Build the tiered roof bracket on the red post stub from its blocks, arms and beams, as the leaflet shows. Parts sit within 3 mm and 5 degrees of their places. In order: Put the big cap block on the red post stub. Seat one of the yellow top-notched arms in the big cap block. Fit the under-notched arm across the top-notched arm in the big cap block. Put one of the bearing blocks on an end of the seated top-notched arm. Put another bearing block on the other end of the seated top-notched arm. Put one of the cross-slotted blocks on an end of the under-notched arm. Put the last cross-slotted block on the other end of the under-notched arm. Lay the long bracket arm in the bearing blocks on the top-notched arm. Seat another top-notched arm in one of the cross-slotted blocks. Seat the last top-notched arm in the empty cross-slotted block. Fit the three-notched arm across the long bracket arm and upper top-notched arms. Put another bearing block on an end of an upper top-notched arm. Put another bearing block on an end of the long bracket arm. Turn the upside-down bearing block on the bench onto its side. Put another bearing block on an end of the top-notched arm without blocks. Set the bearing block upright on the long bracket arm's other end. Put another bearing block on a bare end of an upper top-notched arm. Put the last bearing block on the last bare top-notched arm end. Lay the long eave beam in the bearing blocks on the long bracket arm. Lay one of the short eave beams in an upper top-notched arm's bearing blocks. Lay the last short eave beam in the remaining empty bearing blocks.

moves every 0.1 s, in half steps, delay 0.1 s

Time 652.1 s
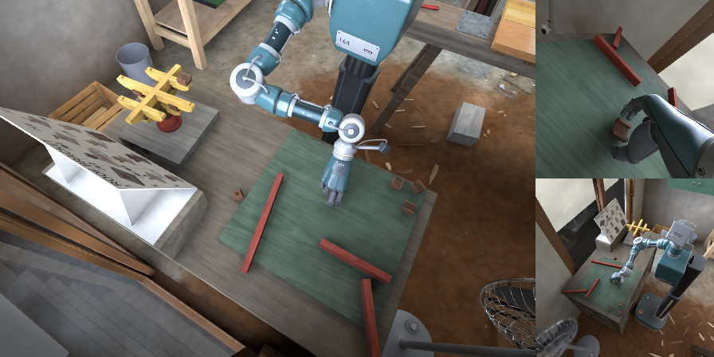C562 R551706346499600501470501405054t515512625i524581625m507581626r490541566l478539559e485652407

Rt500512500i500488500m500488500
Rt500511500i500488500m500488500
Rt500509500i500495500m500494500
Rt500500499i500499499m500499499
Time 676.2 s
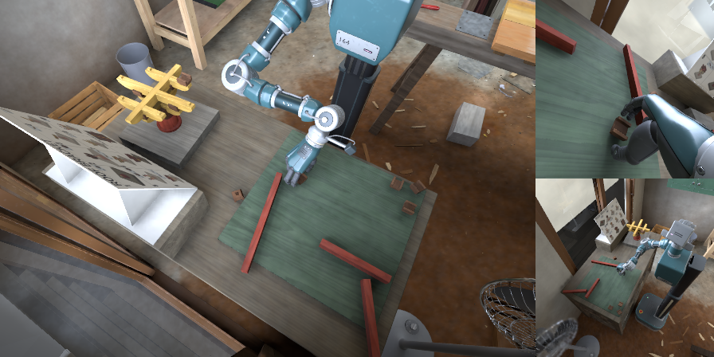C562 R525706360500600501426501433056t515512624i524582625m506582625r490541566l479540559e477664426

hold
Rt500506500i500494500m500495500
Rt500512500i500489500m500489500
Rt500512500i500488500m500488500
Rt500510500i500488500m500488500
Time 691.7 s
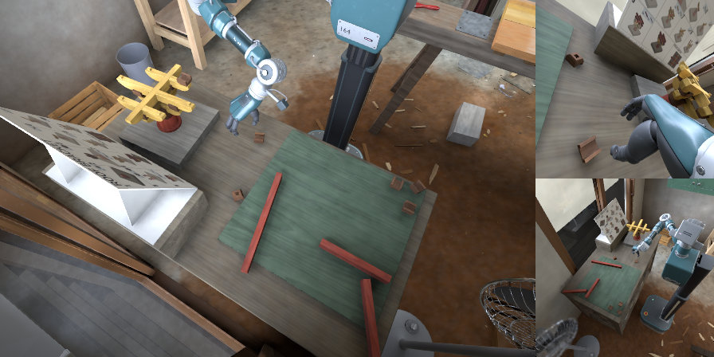C562 R477694401496600507418500443056t515511625i524583626m506582625r490540566l478539559e456619480

R520496503496438494500e501488565
R533496504496438494500e502486550
R545498504498440495500e501488537
R552502505498440495500e502492522
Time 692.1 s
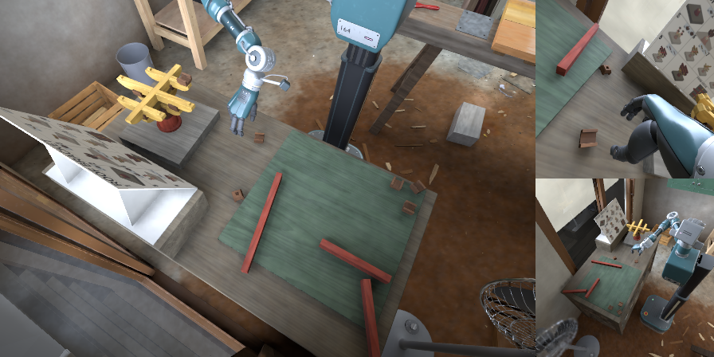C562 R481693402497600502452500412056t515511625i524583626m506582625r490540566l479539560e456616493

R548506503498446495500
R539514504500458496500
R528528504501472496500
R518544503
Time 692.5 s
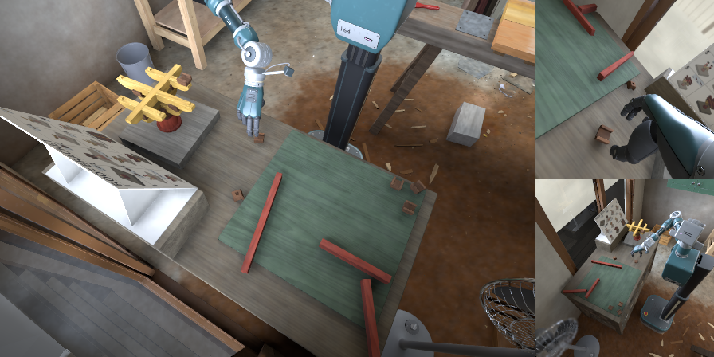C562 R489693402499600500486500401056t515511625i524583626m506582625r490540566l479539560e457616496

R512542502
R509524504
hold
hold
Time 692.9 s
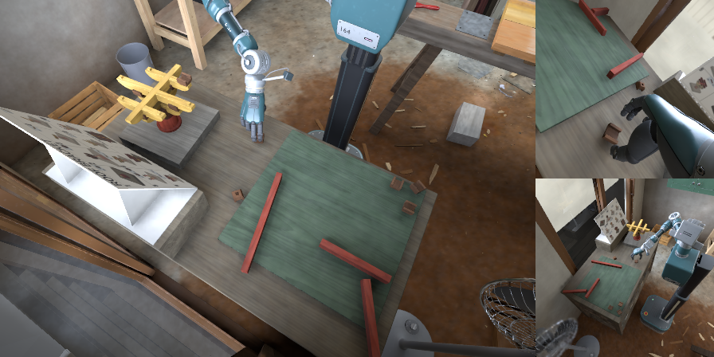C562 R490699402500600500488500401056t515511625i524583626m506582625r490540566l479539560e456618495

hold
R507506503
hold
hold
R507506503502498501500
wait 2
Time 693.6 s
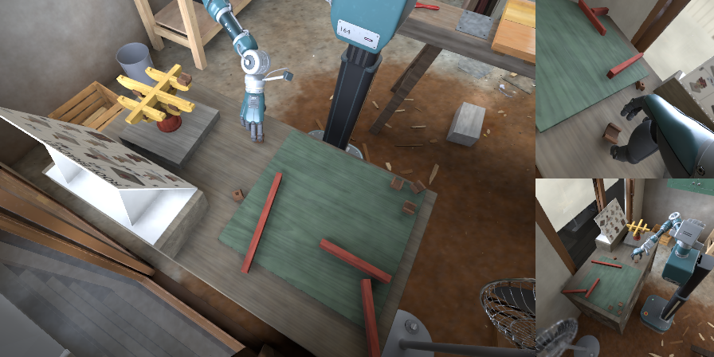C562 R490699402500600500489500401056t515511625i524583626m506582625r490540566l479539560e456618495

R509526504
R510548502502498501500
R509556504
R509548504502498501500
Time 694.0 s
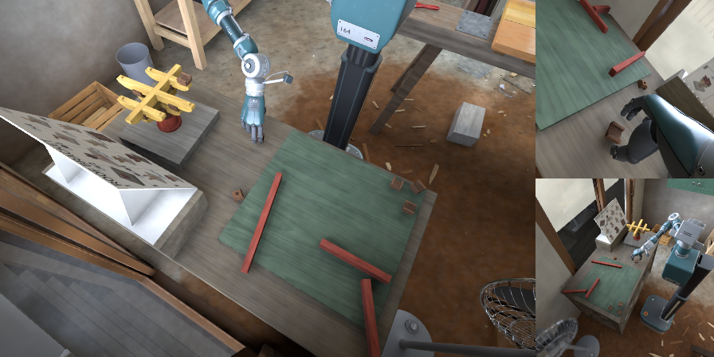C562 R490705402500600500489500401056t515511625i524583626m506582625r490540566l479539560e456622493

R509530504
R507514503
hold
hold
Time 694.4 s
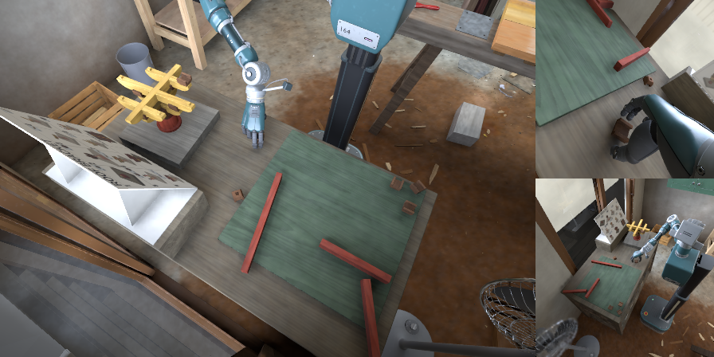C562 R490710402500600500490500401056t515511625i524583626m506582625r490540566l479539560e457623492

hold
hold
R507506505
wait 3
Rt500505500i499495500m500494500
Rt500511500i499489500m500489500
Rt500511500i500488500m500488500
Rt500511500i500487500m500488500
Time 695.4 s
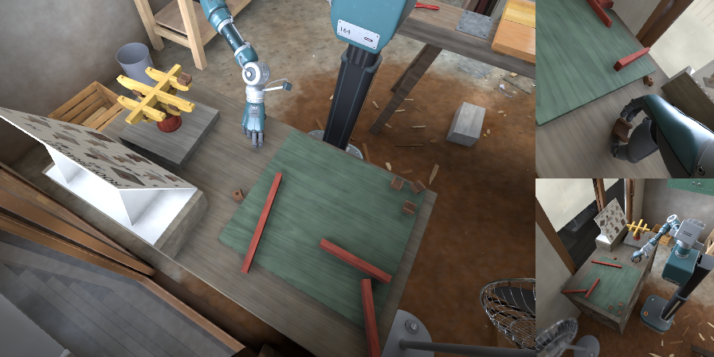C562 R490710402500600500490500401038t515520625i524573626m506572626r490540566l479539560e457623492

Rt500510500i500493500m500494500
Rt500500499i500497499m500498499
Rt500504499i500497499m500498499l500500499
R507506505t501509497i499495498m500496498r500500497l500500497
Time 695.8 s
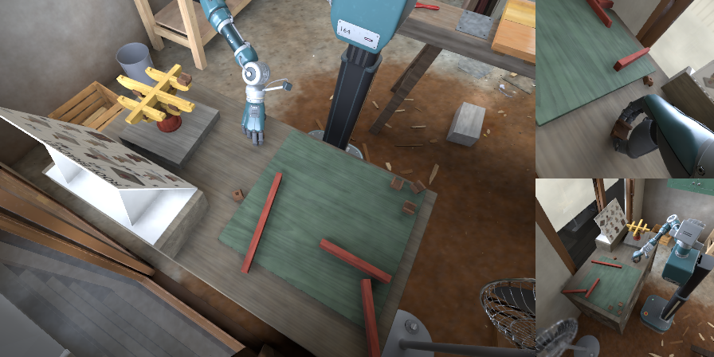C562 R490710402500600500490500401031t515521625i524568626m506568625r490540566l479539560e457623492

Rt501514497i499494498m500495498
Rt501513497r500500497l501500497
R509490504i499493498m499494498r500500497l501501498
R511464504i499493499l501501498e496470488
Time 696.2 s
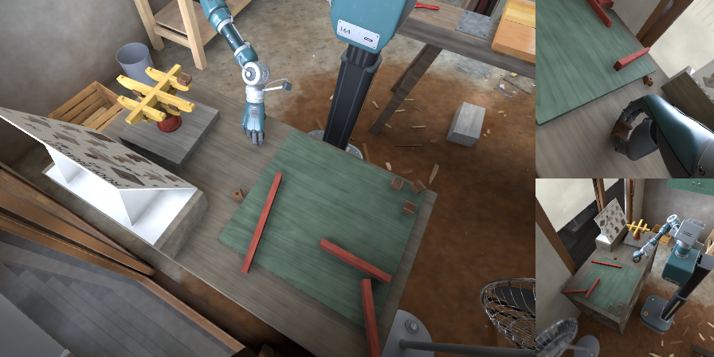C562 R490709402500600501490501401029t515523624i524568625m506567625r490540562l479540556e457623493

R502444505r500500497l500500498
R487438506
R468430511502504501500r500501497l500500498
R447416516503506499500
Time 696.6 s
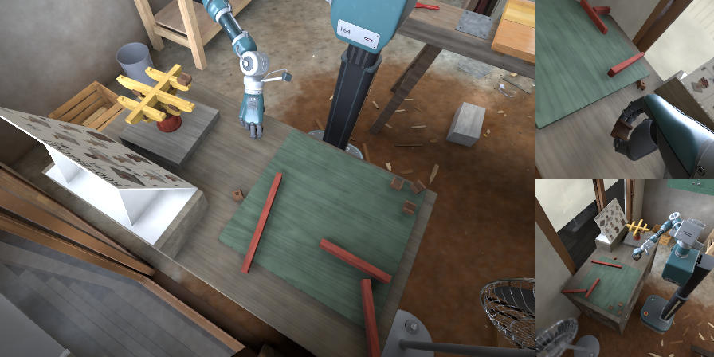C562 R486694403500600500489500401029t515523624i523568626m506567625r490540559l479540554e457615499

R431406519503506499500
R422402520500508500500r500501498l500501498
R422402520500508500500
R424402520502508501500
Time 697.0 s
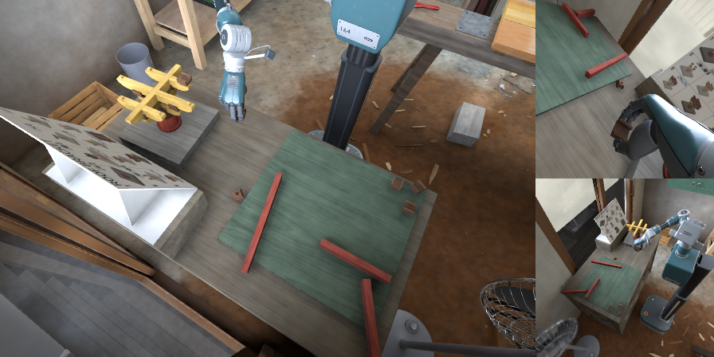C562 R470676406500600500484500401029t515523624i523568626m506567625r490542557l479541552e462610515

R422406520503508499500r499501499l500501499
R417410522501508498500
R414416525500508500500
R410422530502508501500e490474470
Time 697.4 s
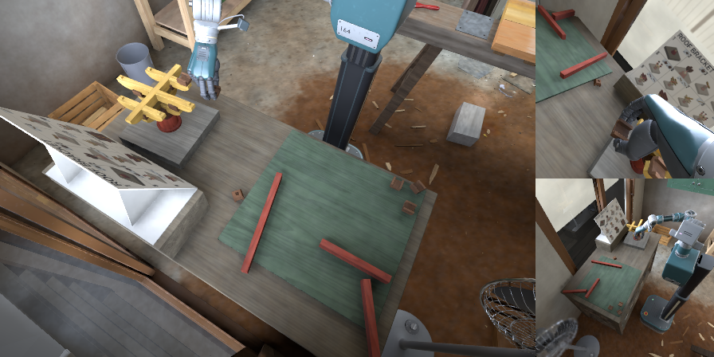C562 R449654411500600500477500403029t515523624i523568626m506567625r490543556l478542551e465610522

R403430532503508499500
R394438533500510500500
R391458534500512500500
R388478535501512498500
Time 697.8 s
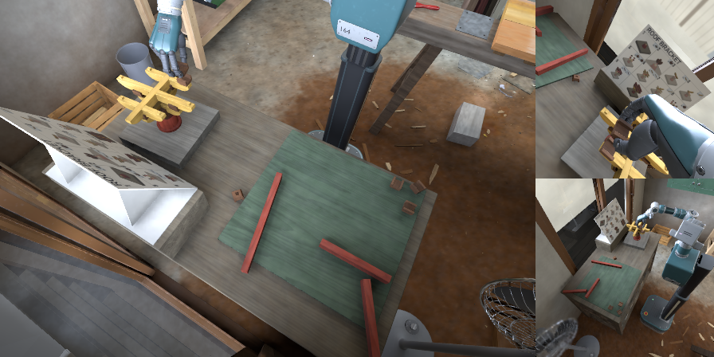C562 R428642417500600500471500404029t515523624i523568626m506567625r490543556l478542551e465608522

R387498532503510499500
R388518530502510501500
R395528524501508503500
R402534516502506501500e466472387
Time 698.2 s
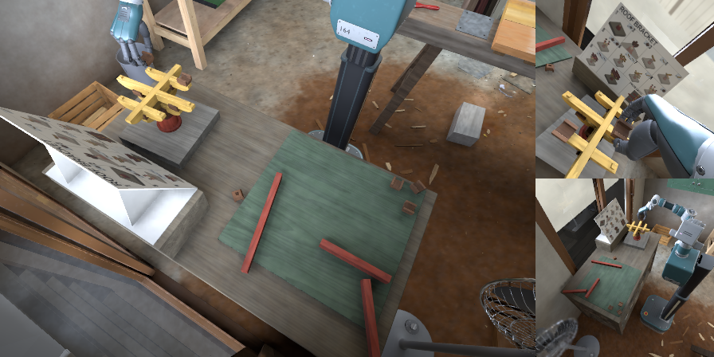C562 R402643424501600501463501407029t515523624i523568626m506567625r490543556l478542551e462606516

R420534508502504501500e464482375
R451532501e470494382
R489540494
R519540488
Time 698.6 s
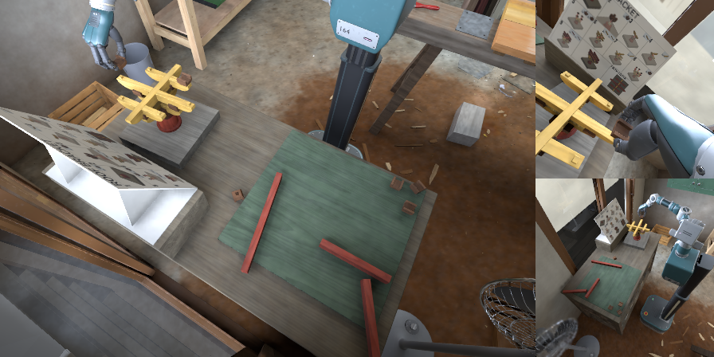C562 R381650428502600500457501410029t515523624i523568626m506567625r490543556l478542551e459604507

R539536481
R548524475
hold
hold
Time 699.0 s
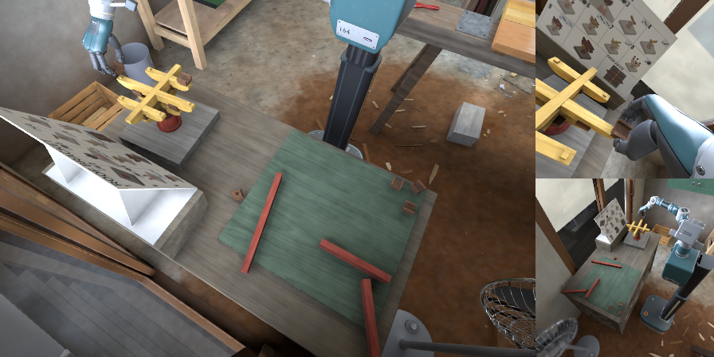C562 R379656429501600500455500411029t515523624i523568626m506567625r490543556l478542551e459606507

R551502472
hold
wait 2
R556502465500480496500
R560504461498476493500
